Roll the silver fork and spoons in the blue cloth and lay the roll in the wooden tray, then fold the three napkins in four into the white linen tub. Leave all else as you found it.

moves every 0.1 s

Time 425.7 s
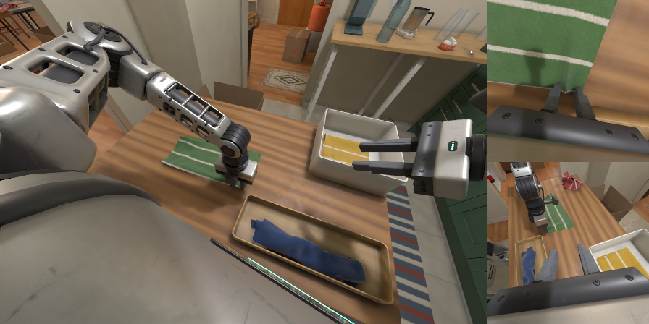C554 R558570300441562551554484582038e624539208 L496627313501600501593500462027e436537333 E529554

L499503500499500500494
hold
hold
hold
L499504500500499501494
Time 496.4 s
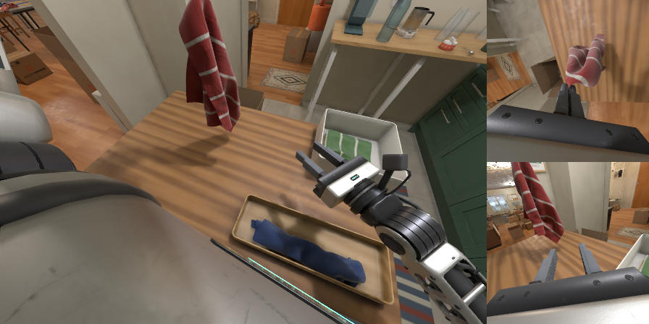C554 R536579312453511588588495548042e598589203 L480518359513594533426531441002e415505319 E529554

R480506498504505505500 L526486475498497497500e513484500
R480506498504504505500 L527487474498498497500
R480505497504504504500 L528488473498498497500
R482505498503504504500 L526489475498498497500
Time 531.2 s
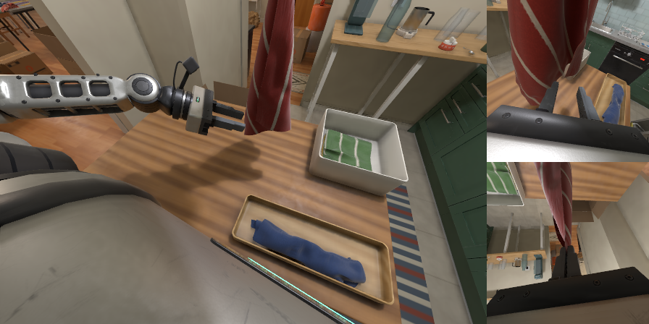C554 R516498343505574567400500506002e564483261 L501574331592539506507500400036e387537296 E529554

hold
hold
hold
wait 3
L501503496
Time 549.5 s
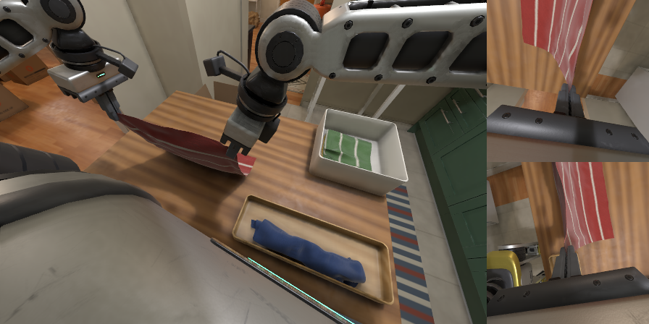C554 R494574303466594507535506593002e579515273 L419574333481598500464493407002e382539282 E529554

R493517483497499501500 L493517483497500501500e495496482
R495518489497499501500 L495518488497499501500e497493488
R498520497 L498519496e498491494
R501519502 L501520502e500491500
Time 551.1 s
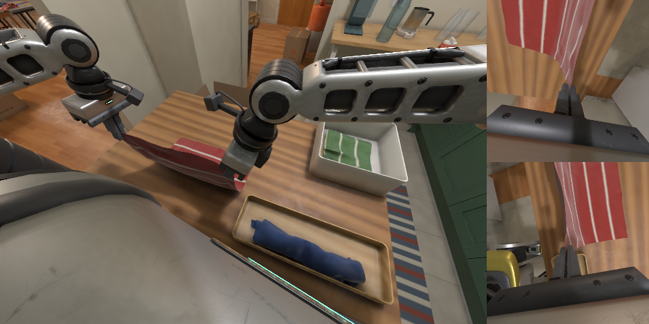C554 R492585299465594503534510594002e579521275 L417585328480598496465489407002e380536277 E529554

hold
hold
R502505503499499501500 L503506504499500501500
R504511507 L506512508498500501500
R507514511498499502500 L507515512498500501500
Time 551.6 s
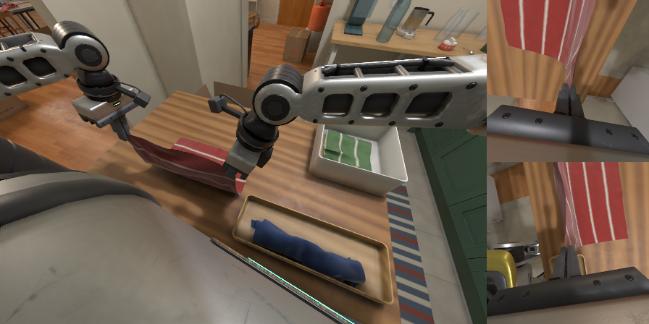C554 R493588301464593502533511594002e579523275 L419588330479598494465487407002e381535280 E529554

R508515513498499502500 L507515514498500501500
R509516516498499501500 L509516518
R510516521 L511517522499500501500
R512517526499500500500e497514502 L513517526
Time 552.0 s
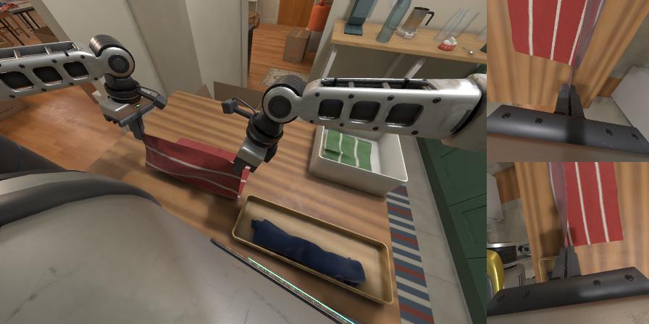C554 R497595309463593499531514594002e580530275 L423595339478597492465485407002e384534290 E529554

R513518529498500501500e495513503 L514518529499499500500
R513519529 L513518529498499500500
R511519527499499500500 L511519527
R510520524 L510520524
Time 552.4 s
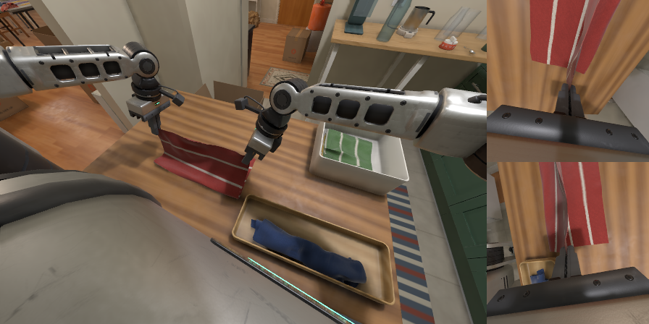C554 R503602321462592496530517594002e577536276 L428603351478597490466482407002e392533304 E529554

R508522522500500500500 L509522521
R508523521 L508523520
R507523519 L508523519
R506522516 L507522516e516502517
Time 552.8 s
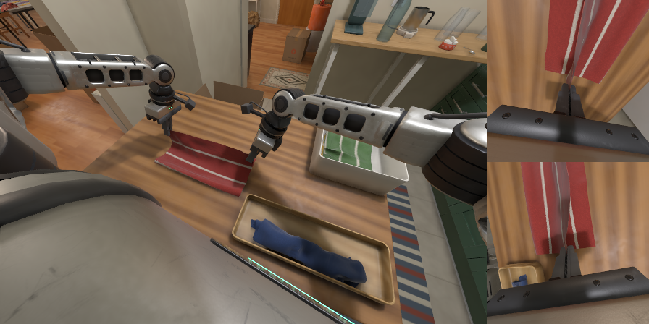C554 R506612330462592496531517594002e572544277 L432613359478597490466483407002e399535312 E529554

R505521513 L505520513
R504518511 L504517511
R503516508 L503516508
R502513506 L502514505
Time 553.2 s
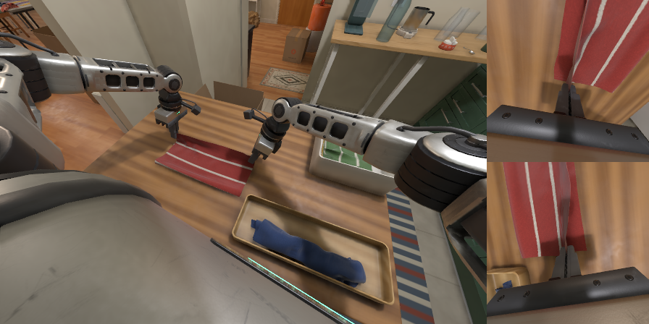C554 R508620334462592496531516594002e567550278 L434621363478597490466483407002e405537317 E529554

R502511503 L501511503
R501506502 L501506502
hold
hold
hold
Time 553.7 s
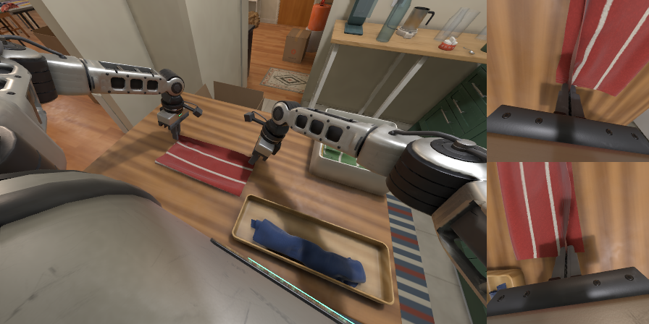C554 R508623335462592497531516594002e565552278 L434623364478597490466483407002e406538319 E529554

R502500504501501500515 L501500504501501500515
R504500509503501499511 L503500509503501499511
R505499511503501498500 L503500511504501499500
R503498510503501498506 L503499510504500499506
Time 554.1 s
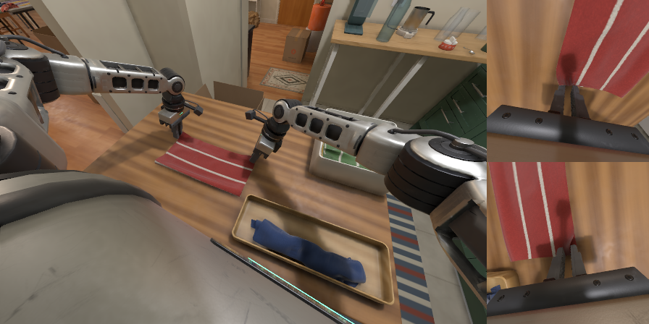C554 R510622338464593500532512594013e564551278 L435623368479598495465487407017e407538319 E529554

R503498508504502499500 L503498508503500498500
R503498507504502499512 L503497507503501498506
R504498506504501498500e502492502 L503497506504501499500
R502496506504501498500e502492501 L502496506504501499500
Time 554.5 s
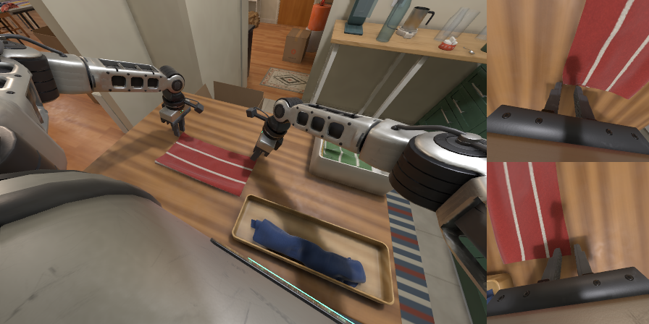C554 R511622341466594507534506594025e565550278 L436622371481598500464493407025e407538319 E529554

R501490504503501499500e505491501 L501490505504501499500
R502483503503502499500 L501483503503501498500
R502475503503502498500 L501475502503500498500
R501471502503501499500 L501471502503500499500
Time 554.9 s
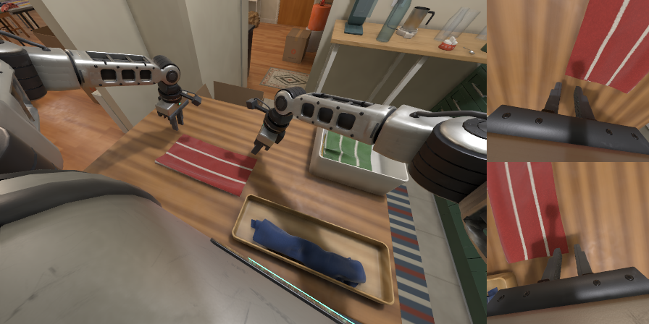C554 R511613343468594512537501593025e568544278 L437613372483598505463499407025e404536317 E529554

R500480501 L501480501
R500493500500500500500
L500500501500500500500
hold
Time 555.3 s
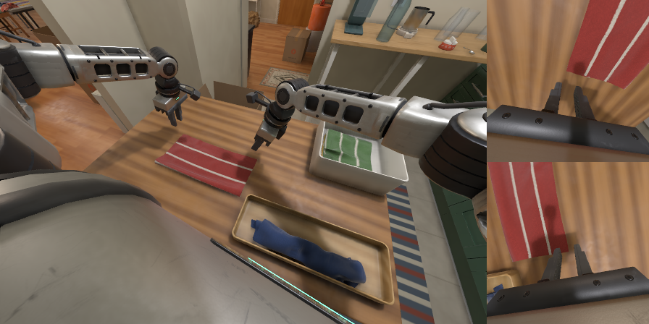C554 R511610343468594513537500593025e570541278 L437610372483598506463500407025e402535315 E529554

R502499500500500500503 L501500498500499500503
R512492496503503503500 L508495488500493499500
R522483492505505505503 L515491477501486497503
R527479489506506506500 L520488472501483497500
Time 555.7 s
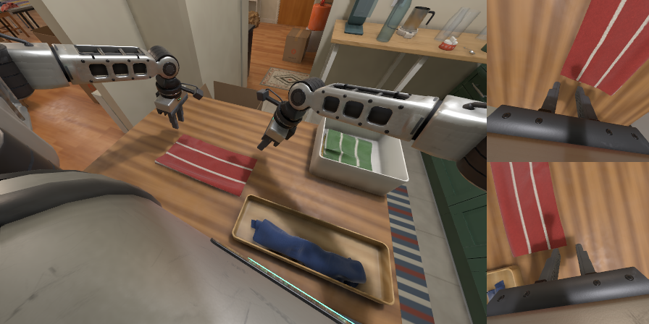C554 R518605340465592519542497591031e578539276 L441607366485599505476501403031e401535314 E529554

R525479489506506507503e540486482 L520490472501483497503
R523481489506506507500 L520492473501483496500
R523482489505506507500 L519494473501482496500
R522483490505506507500 L519495473500482497500
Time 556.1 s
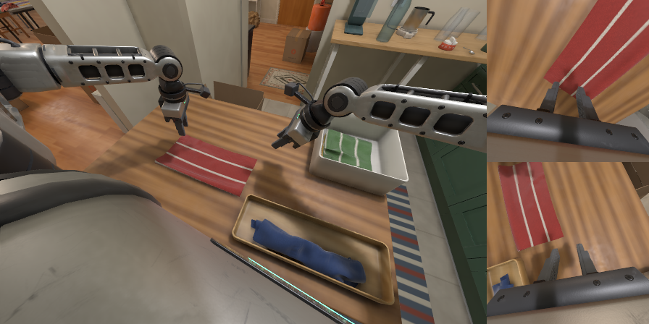C554 R528596336458585530550494586034e595534267 L450604354489599503502504400034e398534311 E529554

R520483491506506506505 L520496474500483497506
R518484490506506506500 L521497474501483497500
R516485490505506507503 L521498474501483496500
R514486491505506507500 L521499475501483496500e502498503
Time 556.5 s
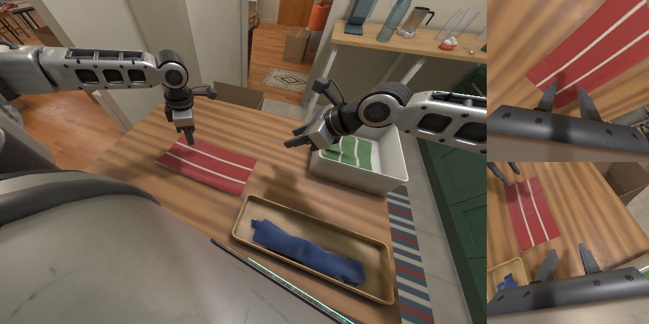C554 R535590331453578542559492581042e606532256 L459602343493600503527504404040e398534311 E529554

R513487492506507506500 L521499475500482497500e503497504
R512488493507510506500 L521500475500482498500
R511489493508512507500 L521503475500483498505
R510489493508513508500 L521504476500483498500
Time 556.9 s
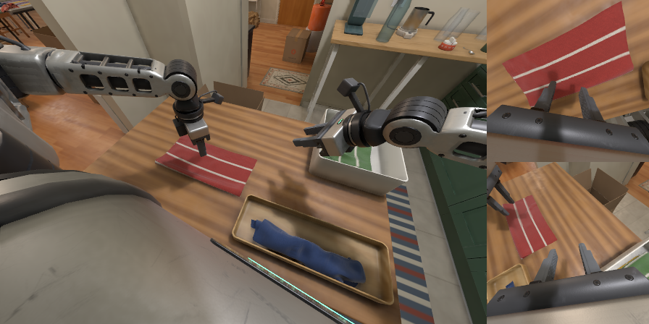C554 R540585328454568557571490570042e613532247 L468603332496600502551504414045e401534314 E529554

R509490492508514508500 L521505476500482498497
R509489492508514507500 L521508476499482499500
R509489492508514507500 L521510477499483499500
R508490492508514508500 L522511477500483498500
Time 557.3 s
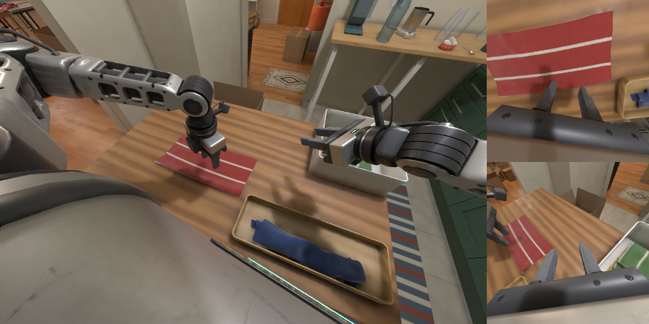C554 R544580324460555573585492552042e618540237 L477607322497600501572503430042e407536319 E529554

R507491491509514508500 L522512477500482498500e522504515
R506491491509514507500 L522514477500482499500e525507516
R505491491509514507500 L523514478500482499500
R504492491509514508500 L522516477500483498500
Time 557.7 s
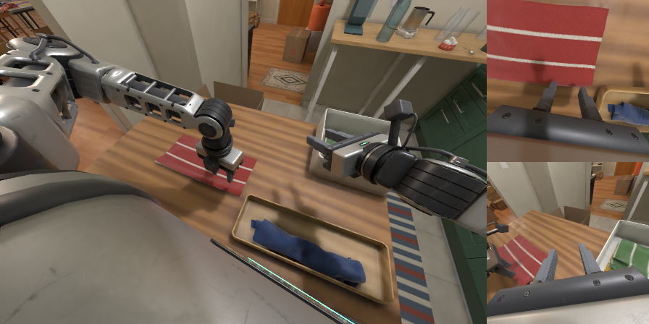C554 R546576320471541587594496533042e619553228 L487613312499600501588501452042e417540326 E529554

R503494491508513507500e494525490 L521516479500484498500
R501496494505508504500 L513510487500490499500
R500498498502503502500
L500500500
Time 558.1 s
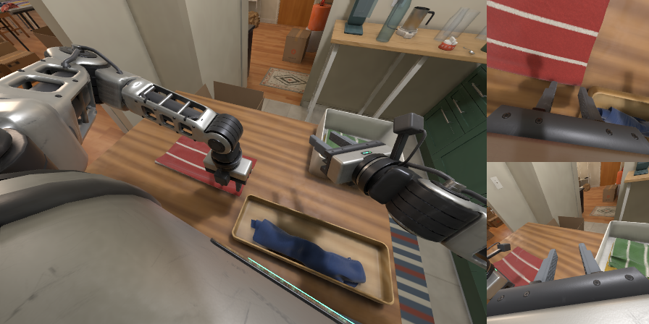C554 R547575318478534591597500523042e617560225 L491616307500600501593500462042e425544329 E529554

hold
L500501500
L500506500499499500500
L500512500
L500515500
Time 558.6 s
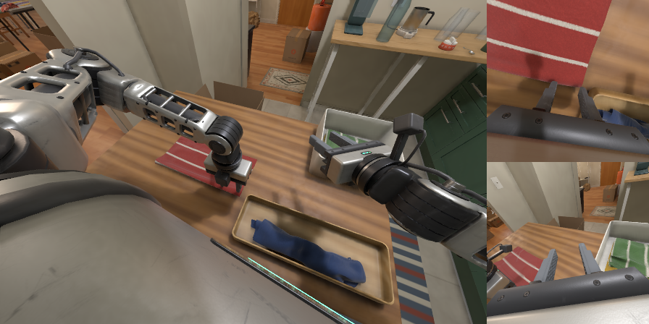C554 R547575318478534591597500523042e617560225 L491619307500600500593500463042e425546328 E529554

L500516500
L500515500
L501514500
L500509500
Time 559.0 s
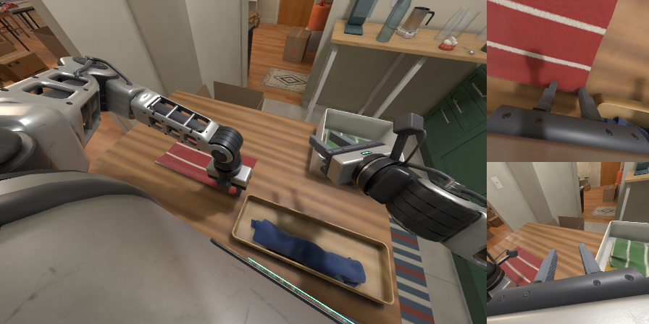C554 R547575318478534591597500523042e617560225 L491625307500600500593500463042e426549328 E529554

L500503500
hold
hold
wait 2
L500501500
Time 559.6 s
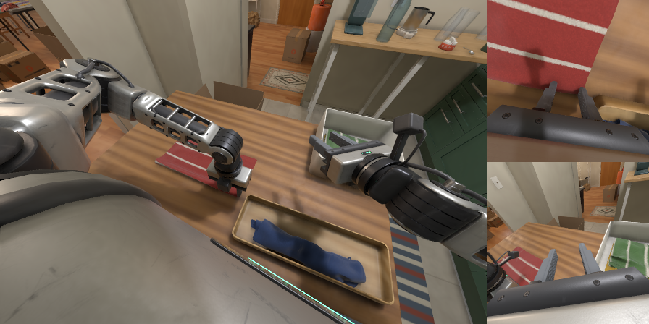C554 R547575318478534591597500523042e617560225 L491626307500600500593500463042e426549328 E529554

L500503500
L500504500
L500504500
L499504500
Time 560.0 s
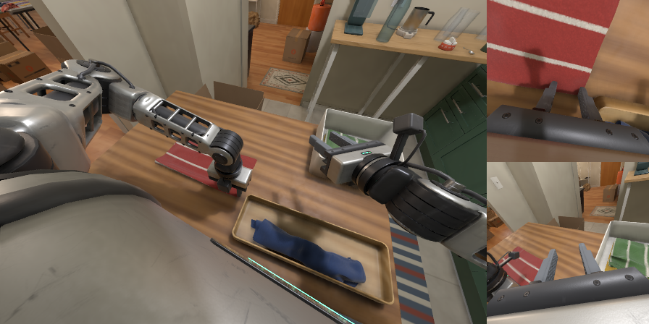C554 R547575318478534591597500523042e617560226 L491627307500600500593500463042e426550328 E529554

L499504500499500500494
hold
hold
R500500501
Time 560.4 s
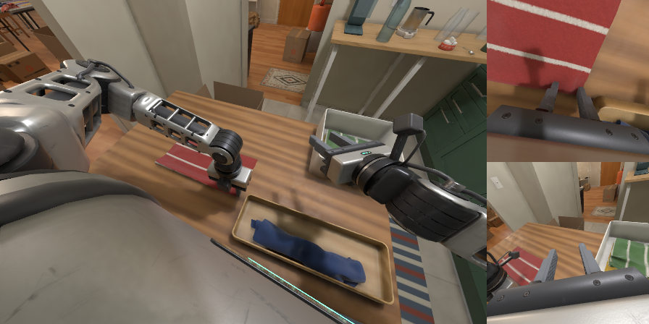C554 R547575318478534591597500523042e617560226 L491627307500600499593499463036e426550328 E529554

L499504500500499500494
hold
L499503500500500500495
hold
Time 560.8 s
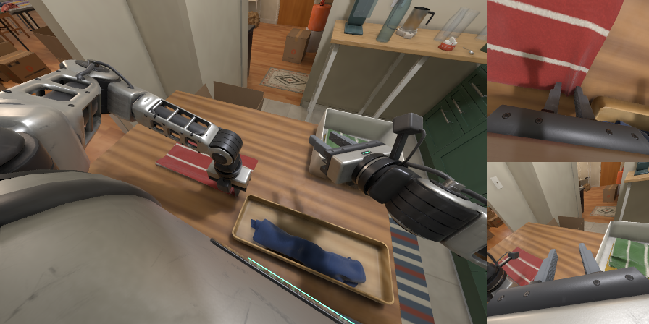C554 R547575318478534591597500523042e617560226 L491627307501600500593499463026e425550328 E529554

L499503500500500501494
hold
L499504500499500500495
hold
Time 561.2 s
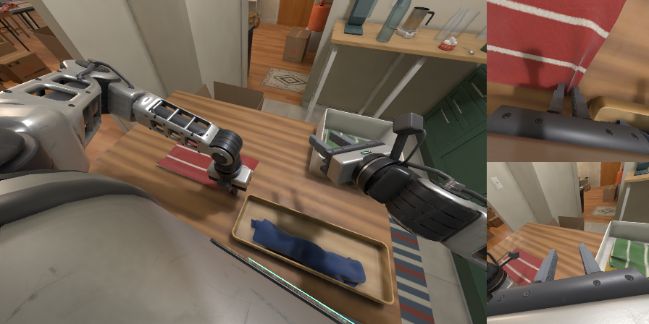C554 R547575318478534591597500523042e617560226 L492627307501600500593499463015e425550328 E529554

L499503500500500501495
L499503500500500501500
L499504500500500500496
hold
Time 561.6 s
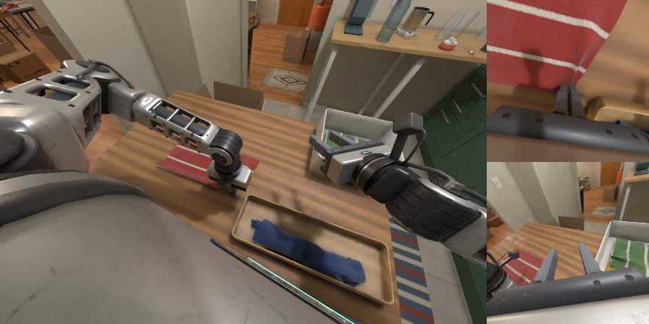C554 R547575318478534591597500523042e617560226 L492627307501600500593499463005e426550328 E529554

hold
L498503500
hold
hold
L499504500
hold
hold
hold
hold
hold
hold
L499503500
hold
hold
L499504500
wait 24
L498503500
hold
L499504500
hold
hold
hold
hold
hold
hold
L499503500
hold
hold
hold
L499504500
hold
hold
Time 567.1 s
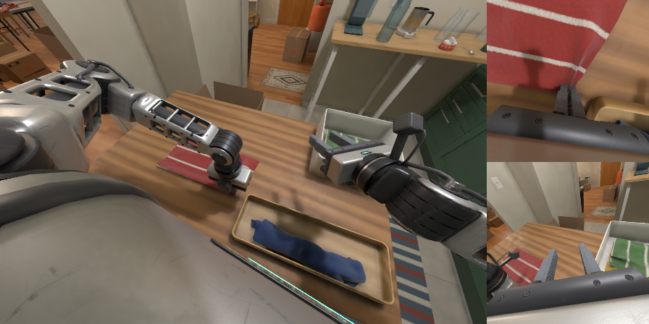C554 R547575318478534591597500523042e617560226 L492627308501600500593499463004e425550328 E529554

L498500500499500501500
L498497501
L498492502500500501500
L498487502
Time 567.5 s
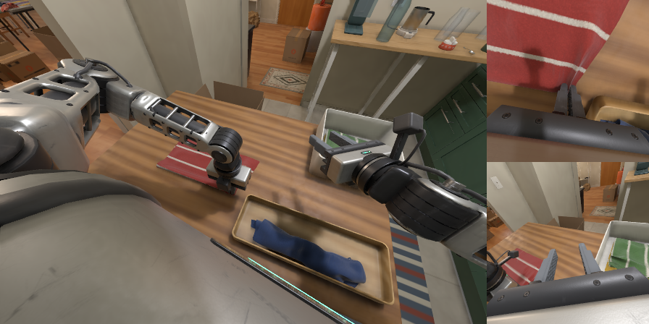C554 R547575318478534591597500523042e617560225 L491625308500600499593500463004e425549328 E529554

L498484503
L497483504500500501500
R500500500501501500500 L496480506498503505500
R499500500502501500500 L495476509497507508500
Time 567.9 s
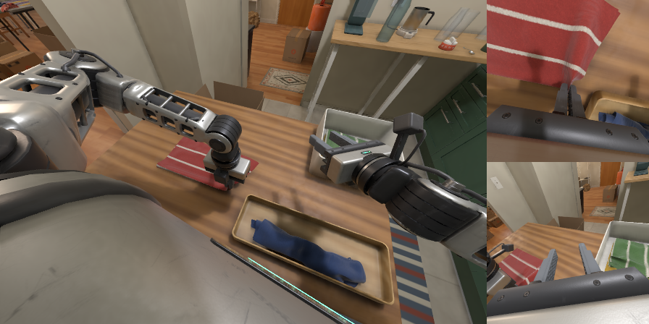C554 R547575318479534592597500523042e617560225 L490617310497600499592502462004e424545328 E529554

R498499500502501500500 L495471513497508509500
R497498500502501501500 L494468516497508509500
R496498499503501501500 L494465518496509509500e506478505
R496499499503501500500 L496463519496509509500e508479505
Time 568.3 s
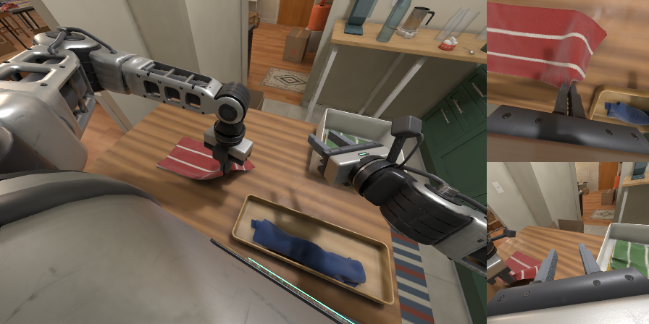C554 R546574318480530593598500521042e616562226 L487604316484599495586512450004e426537330 E529554

R496499499502501500500 L498463519497508509500e511482505
R495498500502502500500 L500465519497508509500
R494499499503503501500 L503467518497508509500
R494498499505504501500 L506468517497508509500e522481506
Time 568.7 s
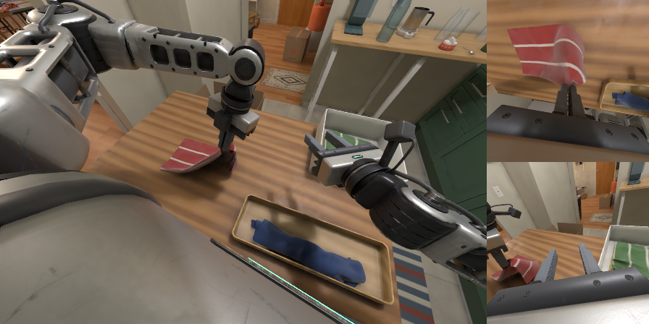C554 R543573318482527595598500518042e614566227 L487588324470595493577520439004e432530332 E529554

R494497499506504501500 L508467516497508510500e526473505
R493497498505504501500 L509468516497509510500e528466502
R492498498505505500500 L510469516497509509500e529466499
R491496499505505500500 L510468516497508509500e529466496
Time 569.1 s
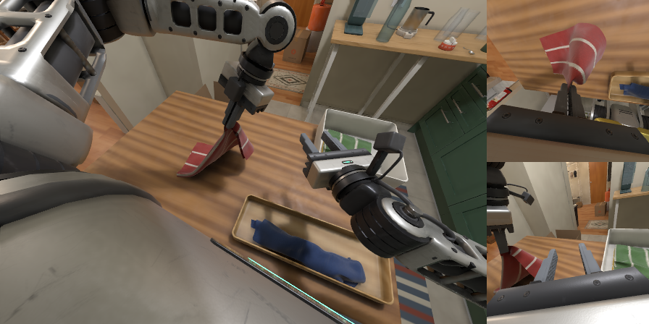C554 R540572317488519598599499512042e609573229 L491575331456590493565526429004e443517333 E529554

R490497499505505501500 L510469514497508510500e530468494
R490498499505505501500 L510471513497508509500e530469491
R489499499505506500500 L510472512497508508500e528470489
R489499499505506500500 L510473511498507507500e526473488
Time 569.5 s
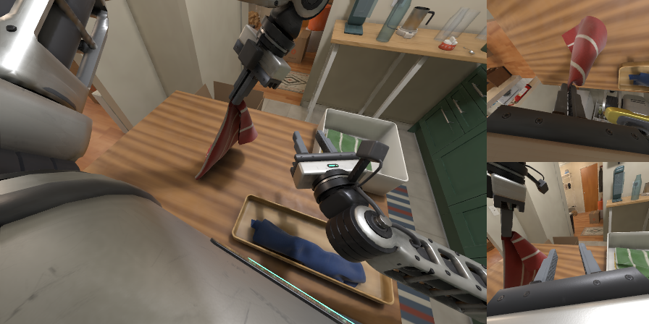C554 R536571317496512599600499504042e602579232 L495561337444583495552530420004e456504329 E529554

R487498499506507500500 L510474509498506506500e525478488
R486499500506507500500 L510475509498505506500e525478485
R485499501505507499500 L510476509498506507500e528477482
R485500502505507499500 L511477508498506507500e529478479
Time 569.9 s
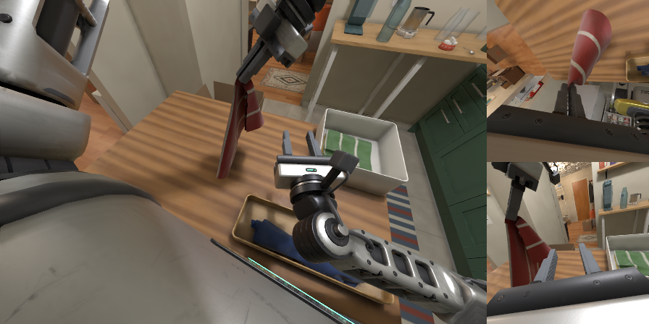C554 R530571317506503600600499494042e592587237 L500550341436577497542532415004e467494323 E529554

R484500502505507500500 L511477506498506506500e530479477
R482500502505507500500 L510478506498506506500e530482475
R481499502505507500500 L510479505498506506500e531485474
R482500501505506500500 L510481504499505506500e529490475
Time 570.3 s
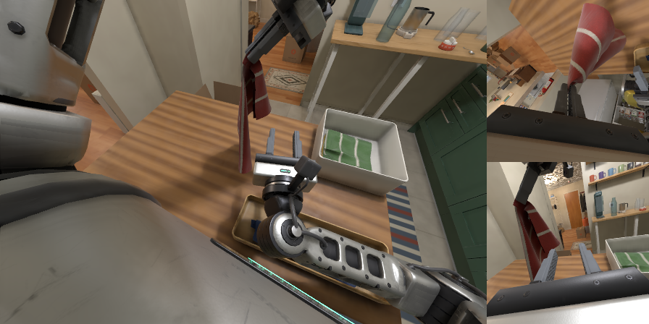C554 R523570318517496598599500483042e579592242 L504541343429570501531532411004e480486312 E529554

R489500501 L507487503e519494484
L503496501500502501500
hold
hold
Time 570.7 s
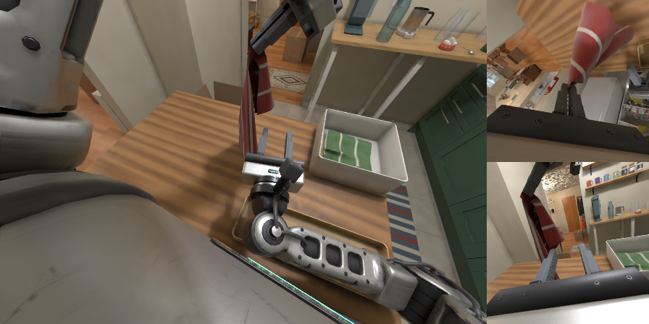C554 R520571318520493598598500480042e575593243 L506538344427568503527533410004e485485308 E529554

hold
hold
R500500500500501500500
hold
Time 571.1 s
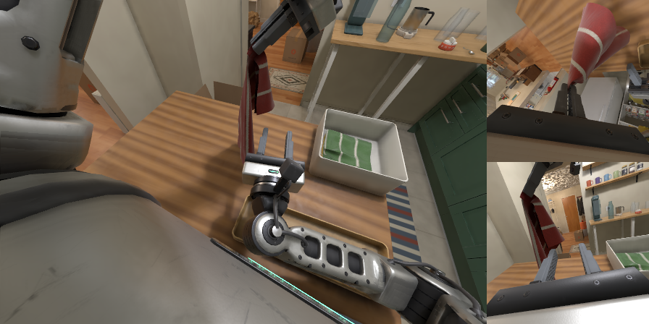C554 R520571318520493598598500480042e575593243 L506538344427568503527533410004e485485308 E529554

hold
hold
hold
hold
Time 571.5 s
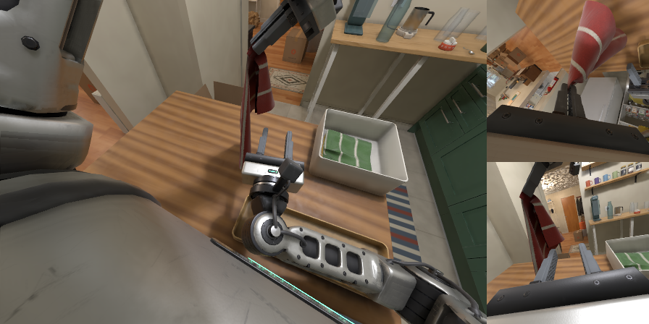C554 R520571318521493598598500479042e575593243 L506538344427568503527533410004e485485308 E529554

hold
hold
hold
hold
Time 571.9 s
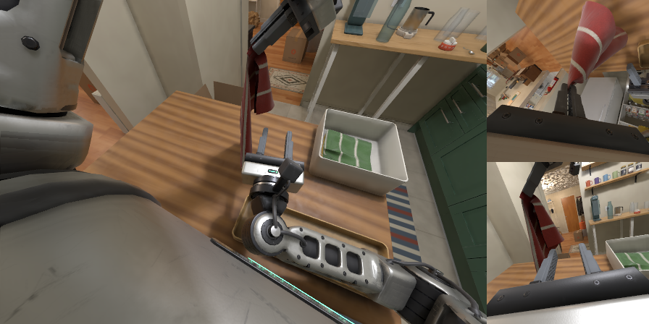C554 R520571318520493598598500479042e575593243 L506538344427568503527533410004e485485308 E529554

hold
hold
hold
hold
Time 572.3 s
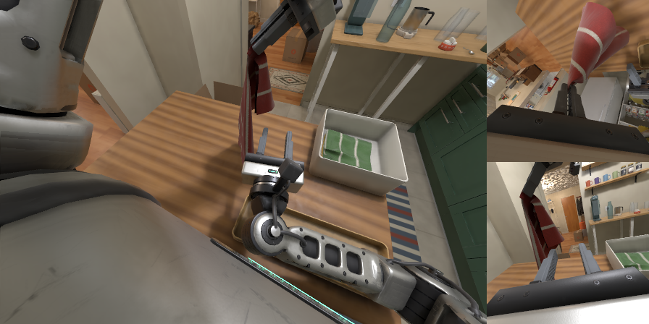C554 R520571318520493598598500479042e575593243 L506538344427568503527533410004e485485308 E529554

hold
hold
hold
hold
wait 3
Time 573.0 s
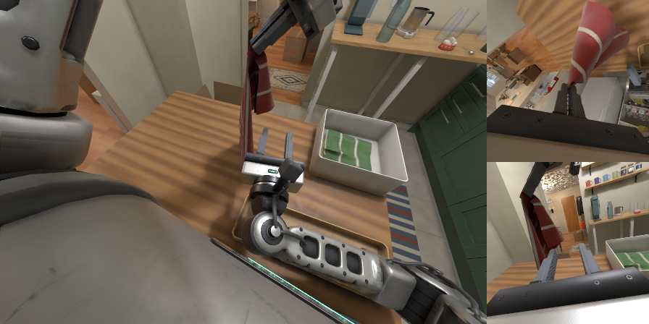C554 R520571318520493598598500479042e575593243 L506538344427568503527533410004e485485308 E529554

hold
hold
hold
hold
